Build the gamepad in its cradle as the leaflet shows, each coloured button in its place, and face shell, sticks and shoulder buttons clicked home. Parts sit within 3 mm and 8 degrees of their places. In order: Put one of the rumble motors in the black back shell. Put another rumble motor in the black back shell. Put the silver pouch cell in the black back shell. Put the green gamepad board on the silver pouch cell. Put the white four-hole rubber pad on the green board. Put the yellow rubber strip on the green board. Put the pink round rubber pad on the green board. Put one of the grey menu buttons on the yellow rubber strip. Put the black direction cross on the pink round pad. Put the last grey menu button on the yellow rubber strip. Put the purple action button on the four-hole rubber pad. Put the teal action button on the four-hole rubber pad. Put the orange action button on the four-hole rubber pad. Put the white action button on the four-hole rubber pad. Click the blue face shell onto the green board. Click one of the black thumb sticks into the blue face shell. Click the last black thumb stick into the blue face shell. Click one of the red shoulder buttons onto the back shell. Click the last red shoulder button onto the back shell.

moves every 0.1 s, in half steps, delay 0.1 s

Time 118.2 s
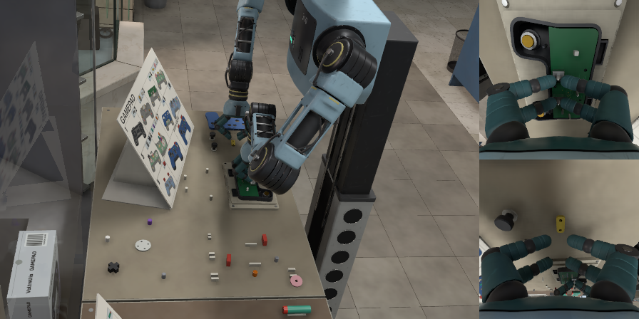C536 R525760636500594466600501502018t519483609i519517609m481517609r481483609e533657711 L538760588500600499400500490005t519509610i519489610m481489610r481510610e539693513

hold
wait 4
L502502498
L502504498t500495496i500509493m500509493r500493495
Lt500498499i500503498m500503498r500498499
Lt500501500i500499500m500499500r500501500
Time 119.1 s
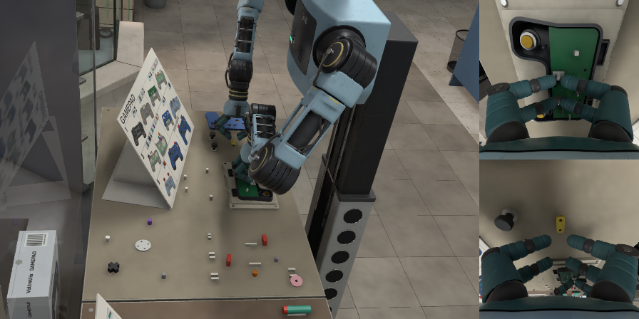C536 R525760636500594466600500502018t519483609i519517609m481517609r481483609e533657711 L538761588500600499400500490005t519509610i519489610m481489610r481510610e539693513

Lt500504500i500496500m500496500r500504500
Lt500506500i500494500m500494500r500506500
L502500498t500507500m500494500r500507500
Lm500497499r500505499
Li500499499
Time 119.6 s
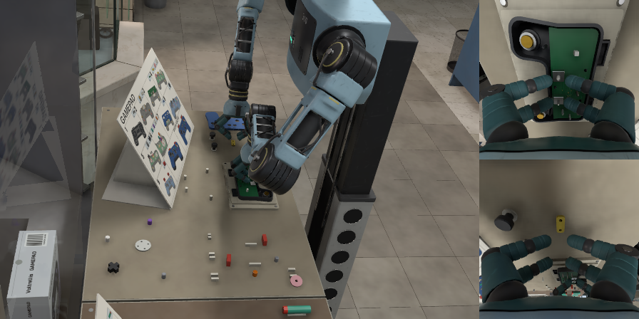C536 R525760636500594466600500502018t519483609i519517609m481517609r481483609e533657711 L538761588500600499400500490017t519517610i519483610m481483610r481516610e539693513

hold
L502494498
L502490498
L502482498
L502478498
L500480498502498500500
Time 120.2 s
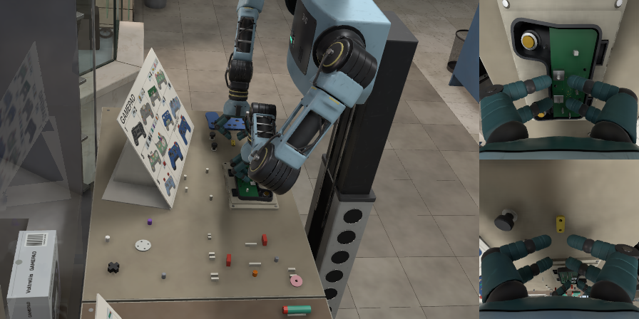C536 R525760636500594466600500502018t519483609i519517609m481517609r481483609e533657711 L538759588500600499400500490018t519518610i519483609m481483609r481518609e539693513

L498486496
L486492484502494500500
L469496470504488500500
L443498449508478501500
L423498431512470503500t500505499i500494500m500494500r500506500
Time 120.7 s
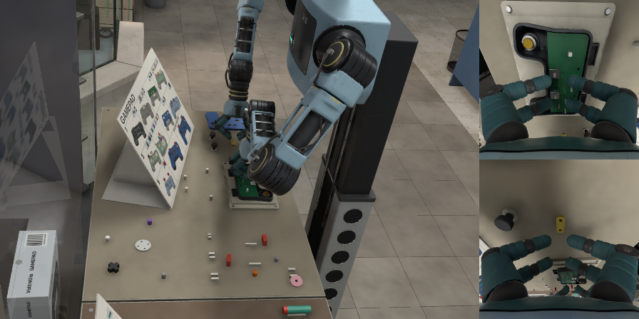C536 R525760636500594466600500502018t519483609i519517609m481517609r481483609e533657711 L534757585500600501401500485018t519518610i519483609m481483609r481518609e539691508

L407498417512464503500t500509501i500491502m500490502r500509502
L396496408513460506500
L392496403513458506500
L390496401513458508500
L390496401513458508500
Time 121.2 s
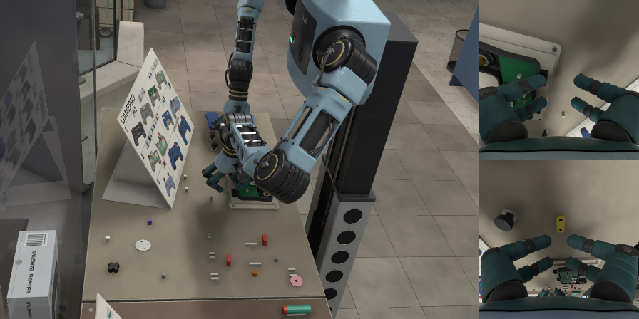C536 R525760636500594466600500502018t519483609i519517609m481517609r481483609e533657711 L517757570497600509407501463035t519526610i519475611m481474611r481526611e541684495

L390498401513458510500i500499500
L391500399513458510500
L393500399511458511500
L393498397511458511500
L393496397509456513500
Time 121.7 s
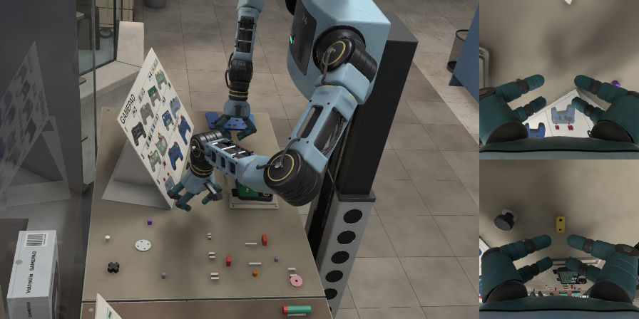C536 R525760636500594466600500502018t519483609i519517609m481517609r481483609e533657711 L491757548487598516424501435036t519526611i519474611m481473611r481526611e545676484

L393494397509456513500
L395496399509458513500
L404498409509462513500
L417502420507466511500
L440510441503474508500
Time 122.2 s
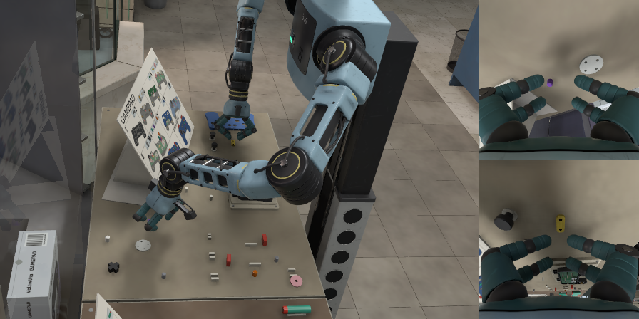C536 R525760636500594466600501502018t519483609i519517609m481517609r481483609e533657711 L469756528474595517446501416036t519526611i519474611m481473611r481526611e544674483

L462518461501484506500
L480518480
L493514493500496504500
L498508500
hold
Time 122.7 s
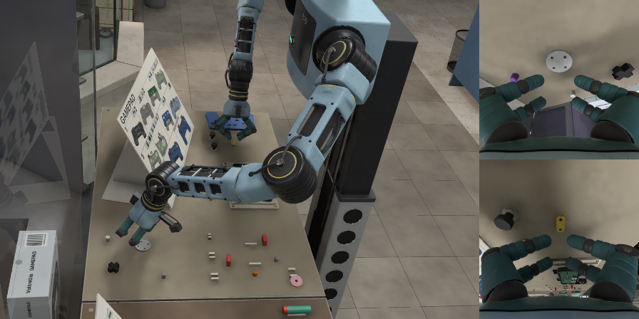C536 R525760636500594466600501502018t519483609i519517609m481517609r481483609e533657711 L462759521470594516454500411036t519526611i519474611m481473611r481526611e542675484

hold
hold
hold
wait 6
L504506500
L504514500
